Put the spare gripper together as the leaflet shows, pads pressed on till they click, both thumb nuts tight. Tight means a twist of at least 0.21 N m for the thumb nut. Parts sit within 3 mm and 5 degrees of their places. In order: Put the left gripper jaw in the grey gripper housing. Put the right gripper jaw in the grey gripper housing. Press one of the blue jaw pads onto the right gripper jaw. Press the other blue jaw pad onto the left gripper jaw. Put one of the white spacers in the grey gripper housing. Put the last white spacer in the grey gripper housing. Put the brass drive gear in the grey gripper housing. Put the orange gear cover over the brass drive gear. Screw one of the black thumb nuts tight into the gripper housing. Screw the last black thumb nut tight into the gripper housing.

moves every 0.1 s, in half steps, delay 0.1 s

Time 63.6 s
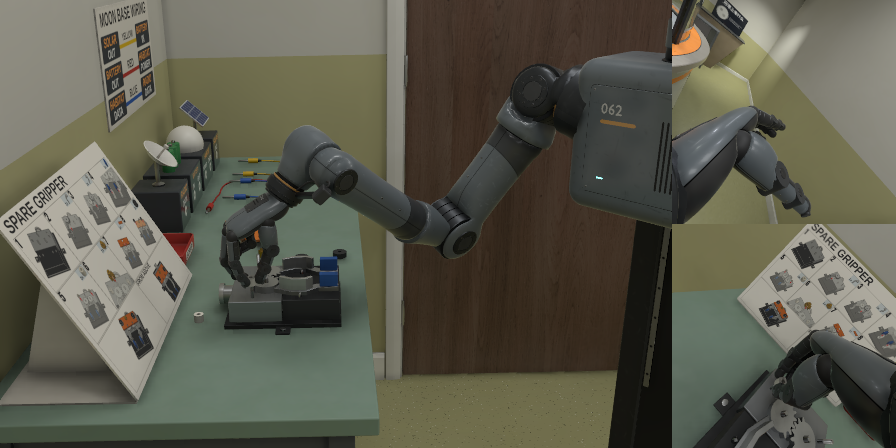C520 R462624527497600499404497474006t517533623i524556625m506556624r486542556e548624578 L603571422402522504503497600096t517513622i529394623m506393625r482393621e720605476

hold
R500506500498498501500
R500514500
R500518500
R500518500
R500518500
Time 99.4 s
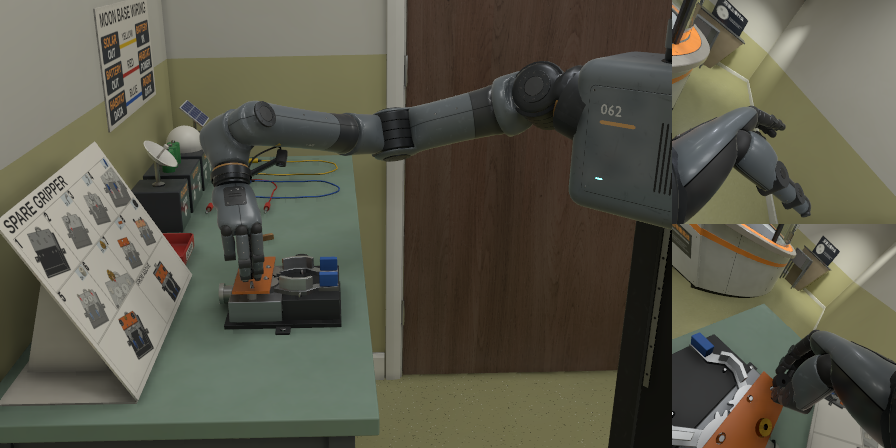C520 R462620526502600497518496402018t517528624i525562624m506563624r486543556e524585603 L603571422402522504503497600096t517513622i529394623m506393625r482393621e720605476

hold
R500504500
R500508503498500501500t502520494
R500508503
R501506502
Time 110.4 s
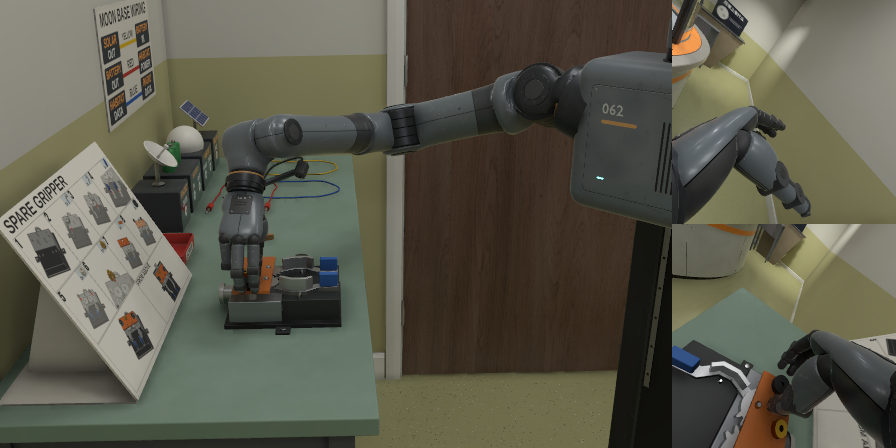C520 R462624526500600499490499400045t516512625i526574625m506574625r487541567e527585610 L603571422402521504503497600096t517513622i529394623m506393625r482393621e721604476

Rt501509499
Rt501509499
R502500499 L501500502
Rt500504500i500496500m500495500
Rt500504500
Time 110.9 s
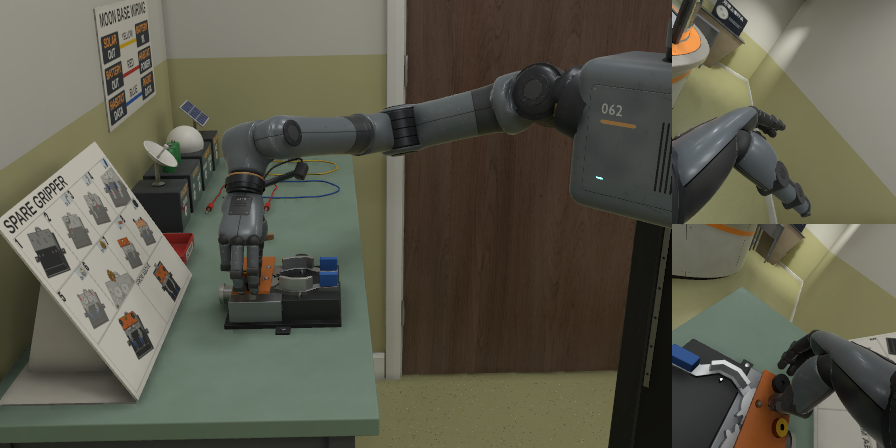C520 R462624526499600499490499400038t517519624i526574625m506574625r487541567e527585610 L603571422402522504503497600096t517513622i529394623m506393625r482393621e721604476

R500500500t500504500i500496500m500495500
Rt500504500i500496500m500495500
R500500503t500504500i500496500m500495500
Rt500499500i500496500m500495500
R500500500i500496500m500495500
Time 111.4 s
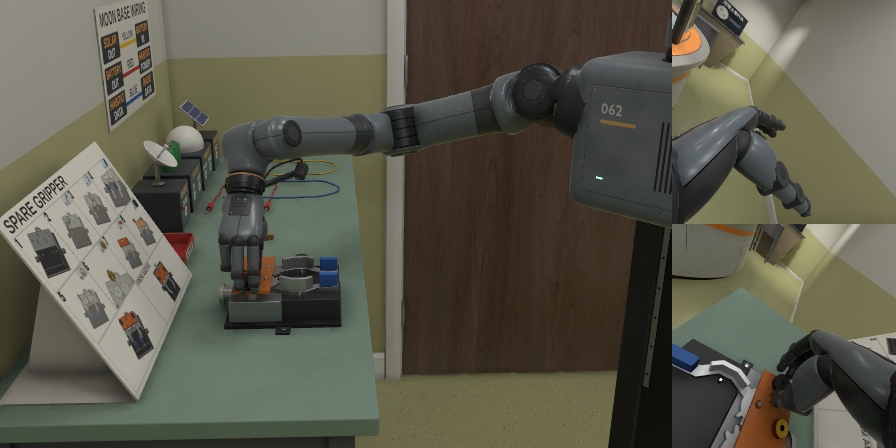C520 R462624527500600499490499400025t517524624i525567625m506565625r487541567e527585611 L603571422402522504503497600096t517513622i529394623m506393625r482393621e721604476

Ri500496500m500495500
Ri500495500m500500499
Ri500495500
Ri500495500
Rt500505499i500499499m500498499
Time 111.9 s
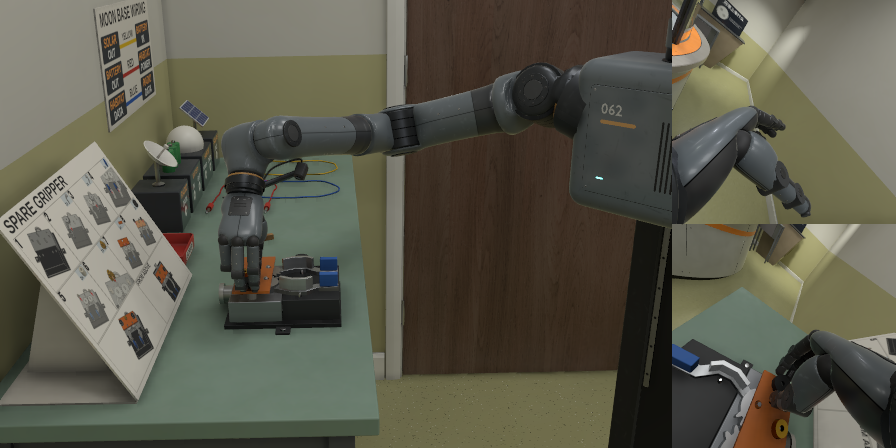C520 R462624526499600499490499400024t517522624i525562625m506563624r487541567e527585610 L604571422402522504503497600096t517513622i529394623m506393625r482393621e721604476

Rt501516497i500494498m500493498r500500498
Rt502525493i499489496m500488496r500500497
R498500501500520500500t502520495i499490497m500491497
R498502501500558500500i499489497m500490497r500500497
R500502500500590500500r500500497e532534528 L500500500
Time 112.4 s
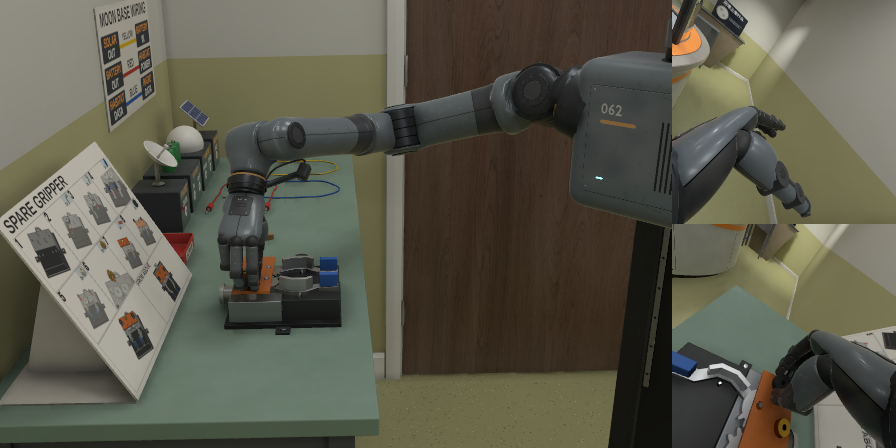C520 R462624526500600499479499402019t517526623i525561625m506562624r487541564e528585611 L604571422402522504503497600096t517513622i529394623m506393625r482393621e721604476

R500502500500604500500t502521494i499488496m500489496e532564507
R500502500500612500500t502524492i499487495m500487494r500500497
R500500500500612500500t503527491i499485494m500486493
R500500500498600501500r500500497
R503500500500558503500t504527491r500501497
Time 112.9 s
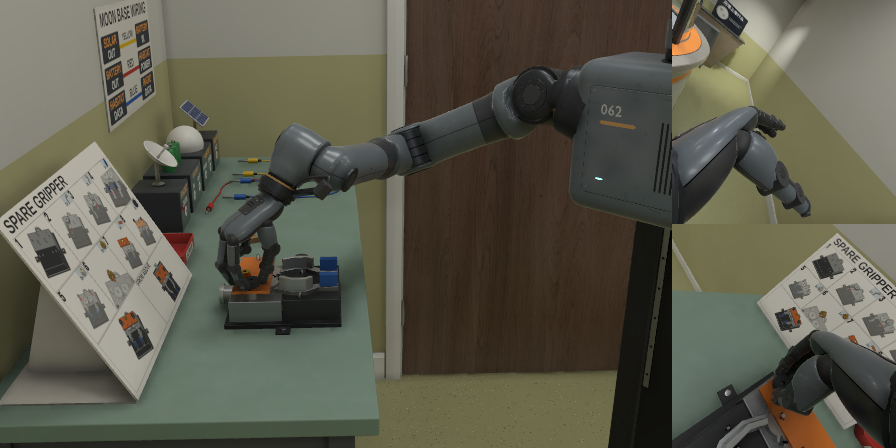C520 R461624526500600498407499462018t516527623i525560625m506562624r487541560e533595612 L603571422402522504503497600096t517513622i529394623m506393625r482393621e721605476

R503500500501520502500m500486494
hold
Rt505527491r500501499
R503500500502514499500
R501500502500554497500
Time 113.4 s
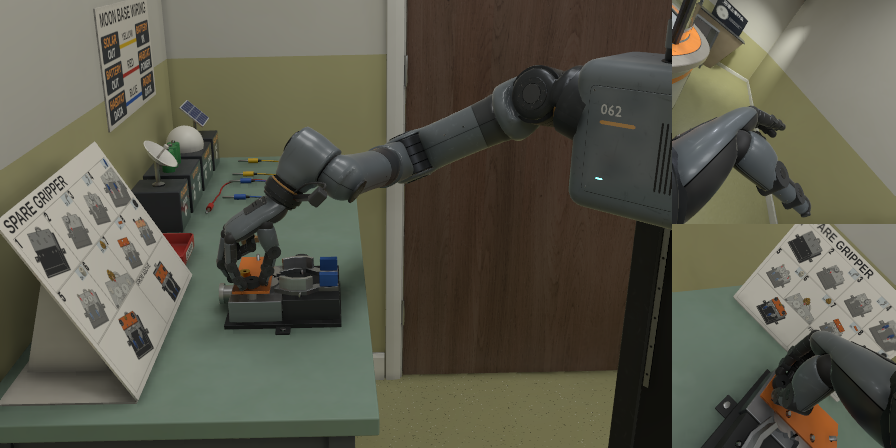C520 R461624527499600498402499480018t516527623i525560625m506562624r487542557e532598609 L603571422402522504503497600096t517513622i529394623m506393625r482393621e721605476

R501500502499594498500
R503500500500610500500
R504500499502600499500
R504500499502558499500
hold
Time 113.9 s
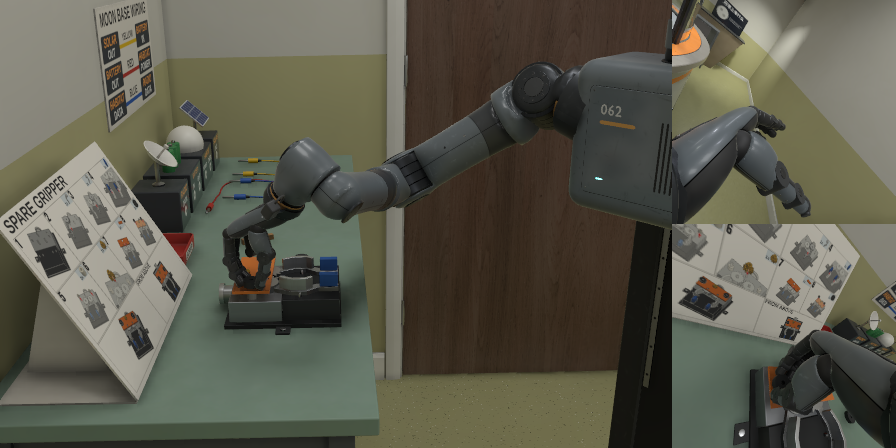C520 R461625527499600498418500557018t517527623i525560625m506562624r486542557e529604588 L603571422402522504503496600096t517513622i529394623m506393625r482393621e721605476

hold
R504500499502500499500
hold
R504500499500506500500
R505498496500524500500e487482487
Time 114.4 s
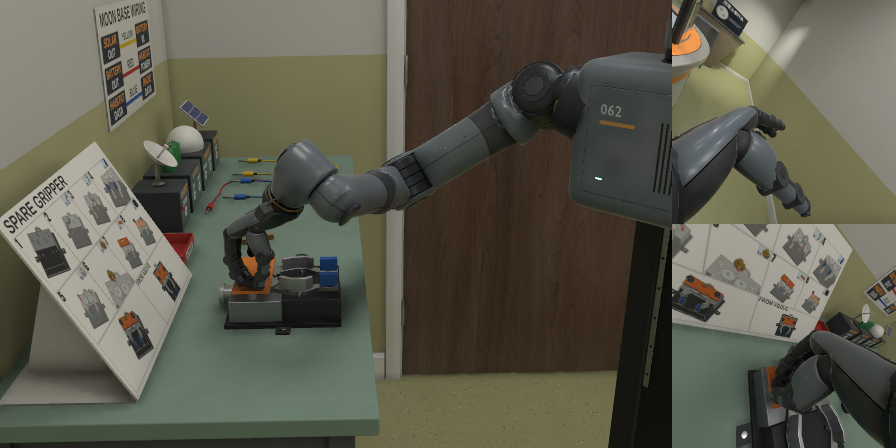C520 R461625527499600499419500559018t517527623i525560625m506562624r486542557e528604587 L603571422402522504503497600096t517513622i529394623m506393625r482393621e721605476

R504498492499540498500e454422502
R505500493499548498500e441382508
R505500496499552498500t505525491m500483492e451384494
R505500496500568497500e459382467
R505500496499588496500e466384437
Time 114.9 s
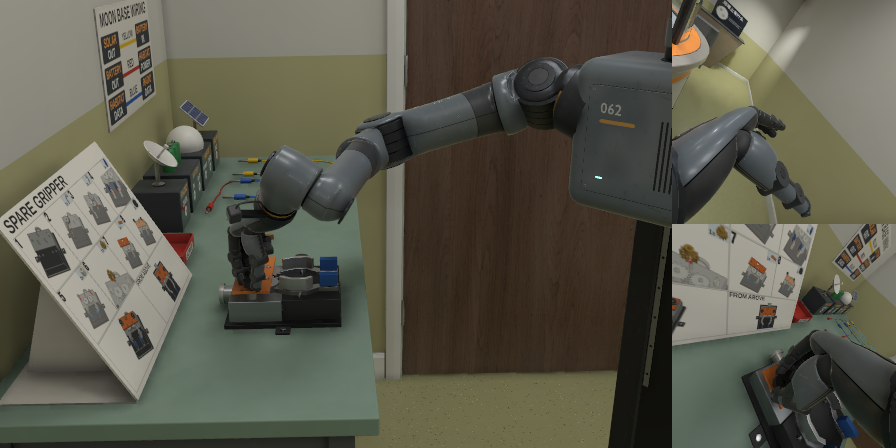C520 R461625527498600499449500586018t517528623i525561625m506562624r486542557e519584587 L603571422402522504503497600096t517513622i529394623m506393625r482393621e721604476

R503498497499574498500e481422443
R503498497499536498500
R503498497499510498500
hold
Rt501524492i499485494m500486493
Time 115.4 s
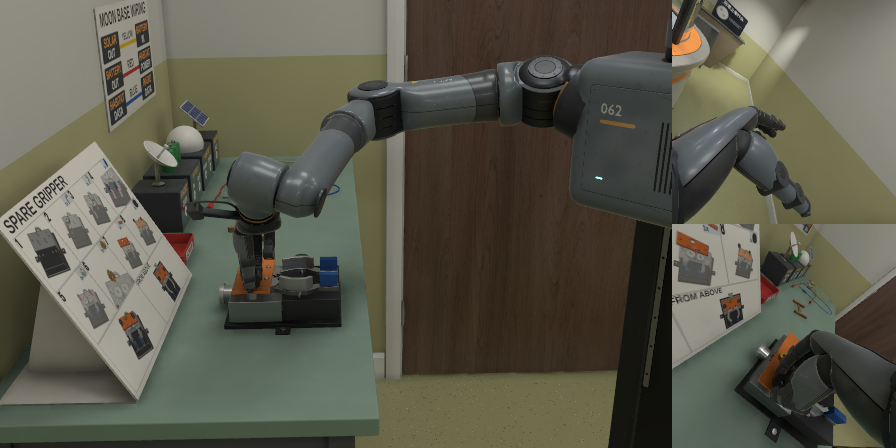C520 R462625527498600499489501599018t518528623i525561625m506562624r486542557e514568578 L603571422402522504503497600096t517513622i529394623m506393625r482393621e721605476

Rt500512497i499493498m500493497
Rt500499500i500501500m500499500
Rm500501500
Rt500499500i500501500m500501500
Rt500498500i500501500m500502500
Rt500497500i500502500m500502500
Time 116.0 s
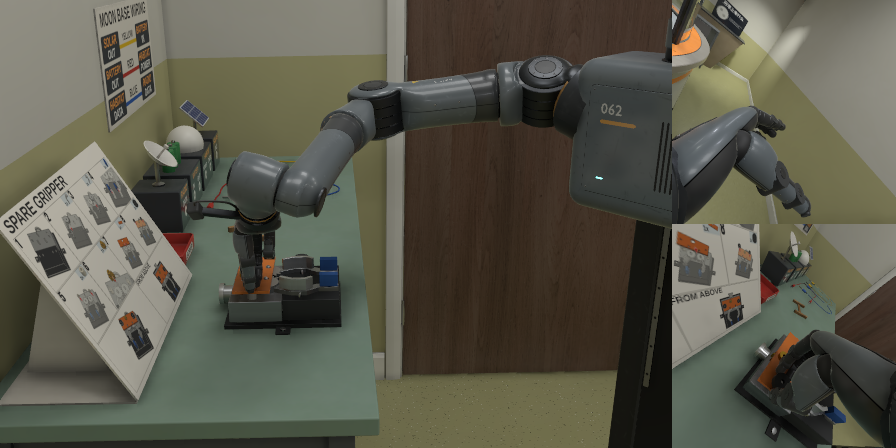C520 R462625527499600499489501599022t518526623i525564625m506565625r486542557e514568577 L603571422402522504503497600096t517513622i529394623m506393625r482393621e721604476

Rt499492500i501511499m500510499r500499504
Rt499495500i501512499m500511499r500499505
Ri501510499m500508500r500499505
Rt499500500i500502500m500502500r500499506
R498500501500474500500i500498500m500498500r500499505e497474515
